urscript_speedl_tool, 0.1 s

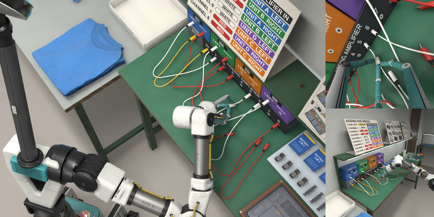R 100 1816 936, 54 69 47, -53 72 -45, 13, tips 0 -24 200, 6 4 197, -6 -2 196. Base. Camera 1829, -8 89 46, 100 9 0

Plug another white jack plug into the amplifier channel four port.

speedl(in_tool([0.002, -0.007, -0.038, 0.00, 0.00, 0.00]), a=5)
rq_move(232)
set_thumb([0.000, 0.000, 0.000])
set_index([0.000, 0.000, 0.000])
set_middle([0.000, 0.000, 0.000])
set_base([0.000, 0.000, 0.00])
